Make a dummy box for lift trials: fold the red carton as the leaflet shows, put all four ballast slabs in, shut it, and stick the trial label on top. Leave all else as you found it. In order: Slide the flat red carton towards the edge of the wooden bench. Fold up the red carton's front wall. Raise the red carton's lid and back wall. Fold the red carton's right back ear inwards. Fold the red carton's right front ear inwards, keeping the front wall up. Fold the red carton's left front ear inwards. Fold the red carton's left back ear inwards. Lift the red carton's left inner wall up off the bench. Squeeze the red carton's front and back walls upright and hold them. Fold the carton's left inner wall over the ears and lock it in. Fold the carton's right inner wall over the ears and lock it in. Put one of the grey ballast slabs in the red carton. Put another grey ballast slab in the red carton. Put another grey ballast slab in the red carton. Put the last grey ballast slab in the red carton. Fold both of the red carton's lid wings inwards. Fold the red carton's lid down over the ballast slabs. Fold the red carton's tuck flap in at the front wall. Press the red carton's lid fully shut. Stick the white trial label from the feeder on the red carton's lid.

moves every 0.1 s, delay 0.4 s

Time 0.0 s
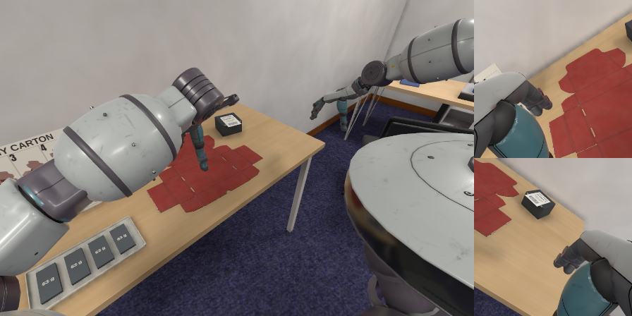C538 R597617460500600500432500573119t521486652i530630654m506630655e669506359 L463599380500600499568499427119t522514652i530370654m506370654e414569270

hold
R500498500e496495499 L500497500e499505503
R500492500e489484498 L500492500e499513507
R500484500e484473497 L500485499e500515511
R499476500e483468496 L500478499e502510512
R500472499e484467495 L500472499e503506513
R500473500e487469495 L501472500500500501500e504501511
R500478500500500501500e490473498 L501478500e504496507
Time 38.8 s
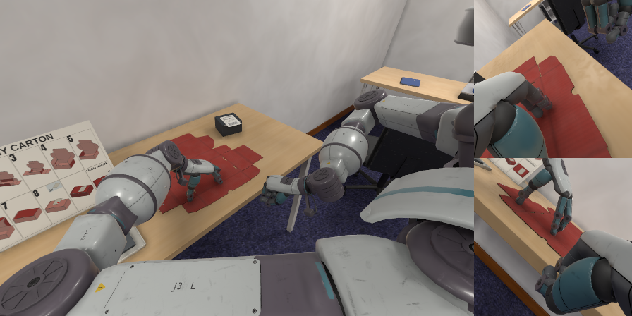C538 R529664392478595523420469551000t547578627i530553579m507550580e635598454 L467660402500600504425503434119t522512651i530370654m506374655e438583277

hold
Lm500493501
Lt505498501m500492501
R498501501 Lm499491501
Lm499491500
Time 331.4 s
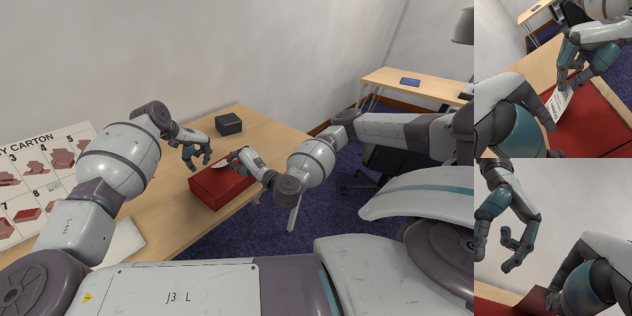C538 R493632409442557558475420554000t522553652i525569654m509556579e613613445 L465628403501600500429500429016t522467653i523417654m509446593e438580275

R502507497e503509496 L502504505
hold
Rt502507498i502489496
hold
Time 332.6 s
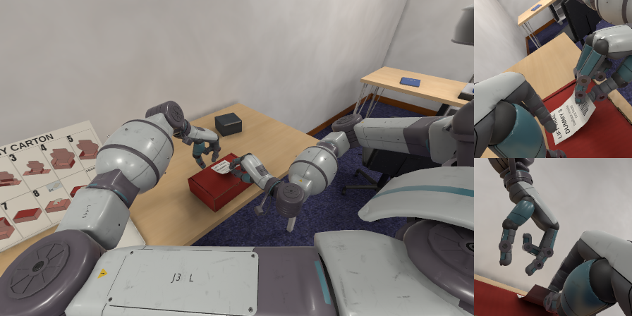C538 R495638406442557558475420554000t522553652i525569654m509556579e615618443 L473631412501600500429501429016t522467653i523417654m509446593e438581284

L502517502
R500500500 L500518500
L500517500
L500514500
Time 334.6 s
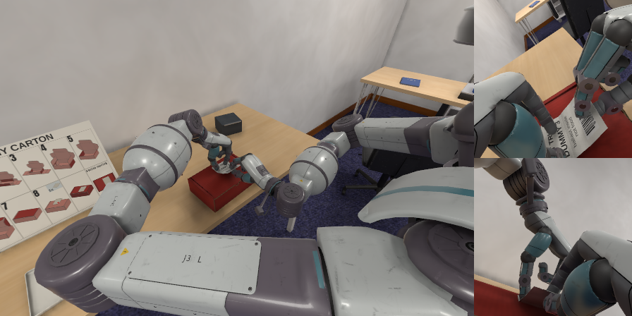C538 R496638406442557558475420554000t522551653i525570654m509556579e615618443 L483642420500600499429500429011t522465653i523420654m509446593e441587294

Rt499484500m500499509 Lt498508501i498492501
Rt499488500m500501506 Lt498509501
Rt500493500i499500500m500500504
R500500498m500500503 Li499492502
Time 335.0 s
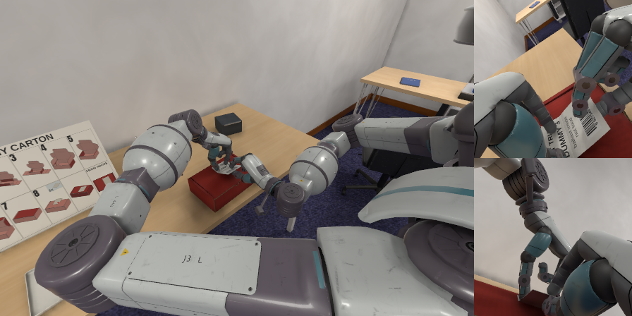C538 R496638406442557558475420554000t522548653i525573654m509556579e615618443 L483642420501600500429500429013t522465653i523418654m509445593e441587294

R501500497t501498500m500500503e501505497 Lt498509502
R502501496t501500500m500500503e504510495 Li499491502
R504501494499500499500t501501500m500500503e506514494 Lt498509502
R507501492t501501500e507515493 Li498492501
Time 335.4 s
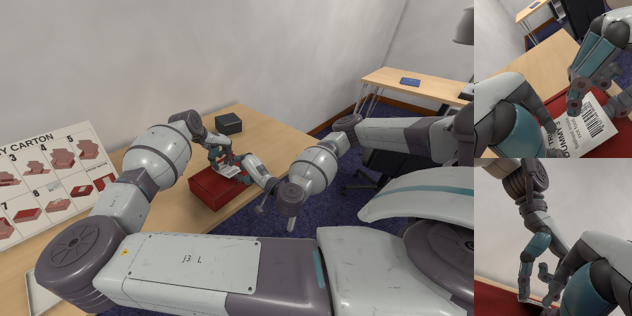C538 R496638407442557558476419554015t520532653i524580655m509555587e615618443 L483642420501600500429500429014t522466653i523418654m509445593e441587294

R509500490t500501500m500500502e508515493 Lt497509501
R510499489t499501500e509515492
R512499488t499502500e511520490 Li499498500
R512499488e514524487 Lt498502500i499500500
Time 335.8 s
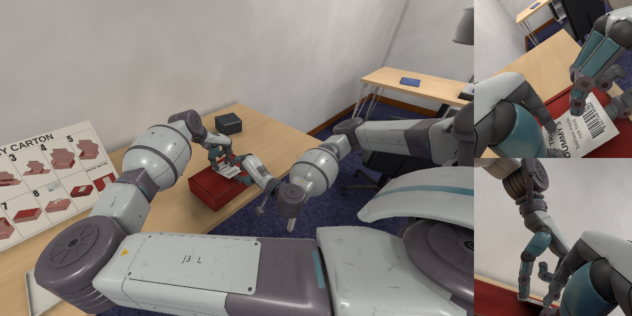C538 R496638406442557558475420554013t522533653i523579655m509554592e616621441 L483642420501600500429501429016t522467653i523415655m509445593e441587294

R513499488t500502500e515526485 Li500501500
R512498488e514524485 Lt498501500i500502500
R507500493e509516490 Lt498500500i500503499
R502500498 Lt498499500i500504499
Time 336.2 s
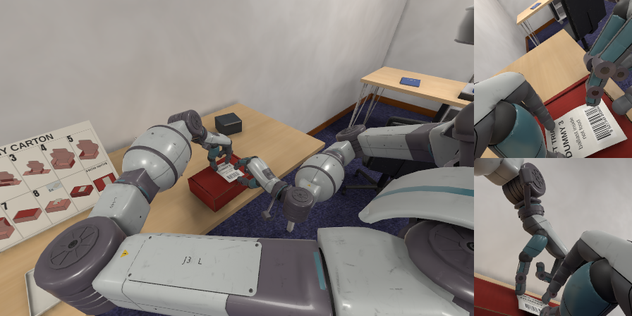C538 R501637400442558558475420555011t522535653i523579655m509554593e620628438 L483642420501600500429501429023t521472654i522411656m509445593e441587294

Lt498498500i500505499
Lt499497499i501506499
R498502501 Lt499496499i501507499
Lt499495499i501508499
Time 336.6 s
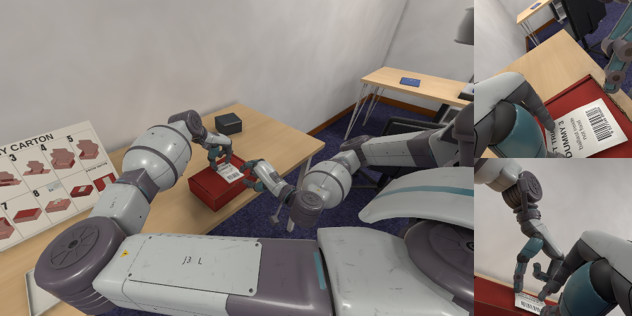C538 R505636396442558558475420555010t522537653i523579655m509554593e625637432 L483642420501600500430501429023t521472654i522411656m509445593e441587294

R498502501 Lt499494499i501509499
R497503502 Lt498493500i501510499
Lt499492500i501510499
Lt499492499
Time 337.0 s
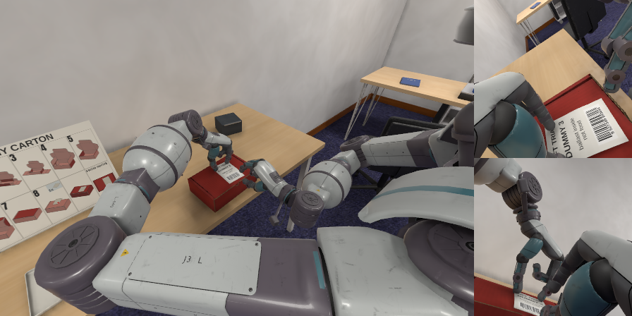C538 R505636396442557558475420555010t522537653i523579655m509554593e625637432 L483642420501600500429501429023t521472654i522412655m509445593e441587294

Lt499493499
Lt499493499
R499501503500499500500t500498500i500503500 L499511501i500500499
R504498509501496497500t499494501i499506500 L499505501i500499500
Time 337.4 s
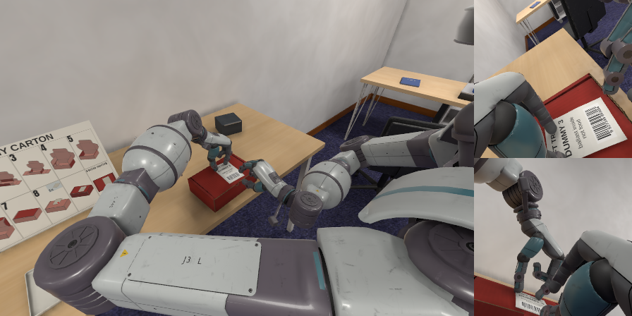C538 R505637396442557558475420555010t522537653i523579655m509554593e625637432 L483642419501600500430500429016t521469654i523420654m509445593e441587294

R510494516502493494500t500491501i499509500 L501499500t499492498i500498500
R514491521502491493500t500489500i499511500e535470525 L506495498i499496501
R515491521501490493500t500491500i499509500e538466525 L512493495t499498499i499496501
R515490521501490493500e540463524 L514497492t500504501
